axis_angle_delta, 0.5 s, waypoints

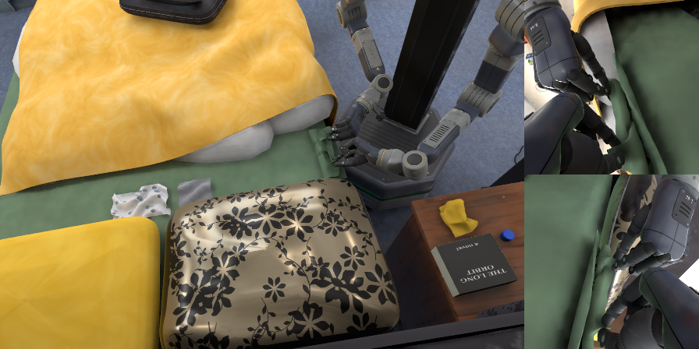R 330 -120 42, 64 -64 -42, 76 61 22, 0, tips 15 33 123, 18 51 124, 6 44 68, -10 41 59, -21 40 54. L 402 -49 47, 64 -64 -43, 66 74 -11, 0, tips 14 -36 125, 16 -55 126, 6 -44 68, -10 -42 59, -21 -40 54. Camera 955 196 1013, -33 -38 -86, -60 79 -12

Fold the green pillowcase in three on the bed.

right position: 0.0 0.0 0.0; gripper: 1.7; thumb: 0.1 -0.8 0.1; index: -0.2 1.8 0.1; middle: 0.0 0.0 0.6; ring: 0.0 -0.1 0.6; little: 0.1 0.0 0.5
left gripper: 1.7; thumb: 0.1 1.1 0.0; index: -0.1 -1.5 -0.1; middle: 0.0 0.0 0.6; ring: 0.0 0.2 0.6; little: 0.0 0.0 0.4
